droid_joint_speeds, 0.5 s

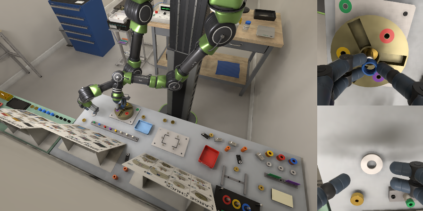R joints 18 13 88 -35 -81 -119, 537 -437 892, 0 0 -100, -18 98 0, 50, tips 0 -34 131, 12 33 132, -12 33 132. L joints -60 25 80 -37 -89 -114, 414 -230 942, 0 0 -100, 98 18 0, 14, tips 0 17 145, 12 -13 146, -12 -15 147. Torso joints 700. Base. Camera 798 337 1808, -48 -32 -81, -50 86 -4

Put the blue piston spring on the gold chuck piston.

[0.00, 0.00, 0.00, 0.00, 0.00, 0.00, 0.61, 0.000, 0.000, 0.000, 0.000, 0.000, 0.000, 0.000, 0.000, 0.000, 0.00, -0.01, -0.04, 0.00, 0.04, 0.03, 1.00, 0.000, 0.000, 0.003, 0.000, 0.000, 0.000, 0.000, 0.000, 0.000, 0.000, 0.000, 0.000, 0.000]
